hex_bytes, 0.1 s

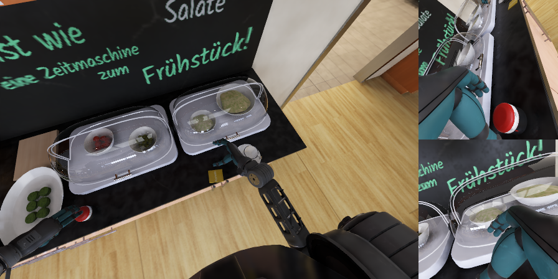R 30 635 199, -78 63 6, 3 -5 100, 88, tips 15 -5 124, 21 98 125, 4 98 126, -13 99 122. L -562 646 -85, -19 95 23, -67 5 -74, 88, tips 15 4 124, 21 -98 126, 4 -98 125, -12 -99 122. Base. Head -21 67. Camera 764, 0 92 39, 100 0 0

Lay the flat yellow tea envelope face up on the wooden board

83E7BD88181871E7D714680080080080080080080080080080080080080080080080080080015E800800800800800800800800800800800800800800800800800
